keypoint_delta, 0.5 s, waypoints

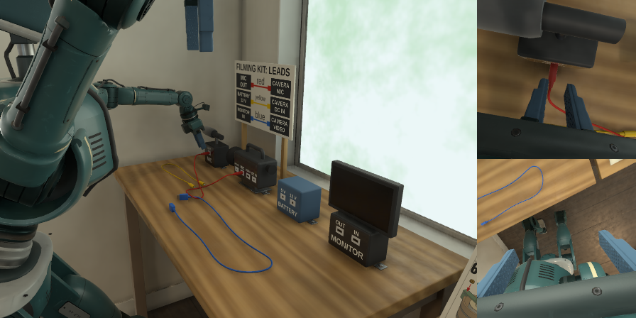R -66 3 639, 0 100 0, 28 0 -96, 110. L -152 406 1447, 31 94 16, 45 1 -90, 23. Base. Camera 501, 0 31 95, 100 0 0

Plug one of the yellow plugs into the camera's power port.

R500500500 L492487458494500468523500477
